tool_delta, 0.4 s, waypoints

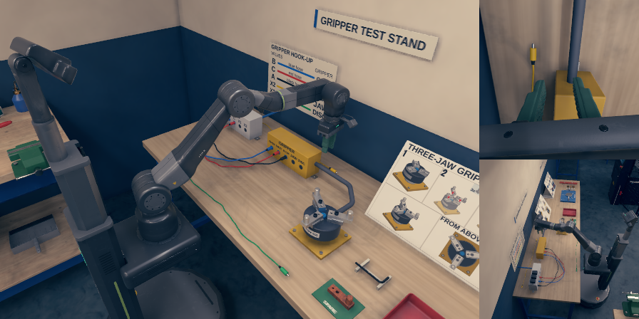R 335 758 1122, 0 100 -1, -71 0 -70, 34. Base. Camera 1764, -1 59 81, 100 2 0

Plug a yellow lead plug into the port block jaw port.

R521452549500499518500 B500500500
